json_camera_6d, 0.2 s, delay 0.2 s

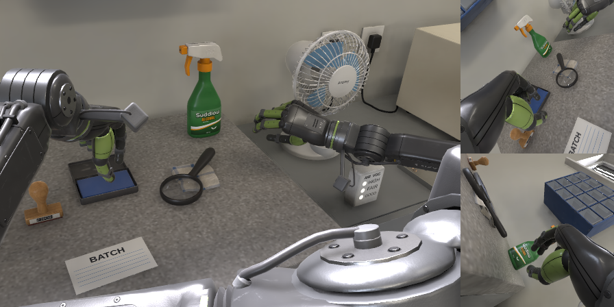R 77 -47 972, -67 7 74, -66 -53 -54, 28, tips 15 26 124, 24 68 125, 6 68 125, -10 40 66, -21 39 60. L -181 19 697, -1 75 67, -16 66 -74, 13, tips 15 -27 124, 15 -66 125, 6 -44 74, -10 -40 66, -22 -39 59. Camera 531, 4 -85 -52
{"right": {"position": [0.077, -0.047, 0.972], "rotation": [-0.353, 0.846, -0.399, -0.657, -0.528, -0.538], "gripper": 0.028, "thumb": [0.015, 0.026, 0.124], "index": [0.024, 0.068, 0.125], "middle": [0.006, 0.068, 0.125], "ring": [-0.010, 0.040, 0.066], "little": [-0.021, 0.039, 0.060]}, "left": {"position": [-0.181, 0.019, 0.697], "rotation": [0.987, 0.115, -0.116, -0.163, 0.655, -0.738], "gripper": 0.013, "thumb": [0.015, -0.027, 0.124], "index": [0.015, -0.066, 0.125], "middle": [0.006, -0.044, 0.074], "ring": [-0.010, -0.040, 0.066], "little": [-0.022, -0.039, 0.059]}}

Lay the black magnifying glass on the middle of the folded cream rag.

{"right": {"position": [0.072, -0.047, 0.969], "rotation": [-0.342, 0.844, -0.414, -0.685, -0.525, -0.504], "gripper": 0.027, "thumb": [0.015, 0.025, 0.124], "index": [0.024, 0.069, 0.126], "middle": [0.006, 0.069, 0.125], "ring": [-0.010, 0.040, 0.066], "little": [-0.021, 0.039, 0.060]}, "left": {"position": [-0.181, 0.019, 0.697], "rotation": [0.987, 0.115, -0.116, -0.163, 0.656, -0.737], "gripper": 0.013, "thumb": [0.015, -0.027, 0.124], "index": [0.014, -0.066, 0.125], "middle": [0.006, -0.044, 0.075], "ring": [-0.010, -0.040, 0.066], "little": [-0.021, -0.040, 0.059]}}
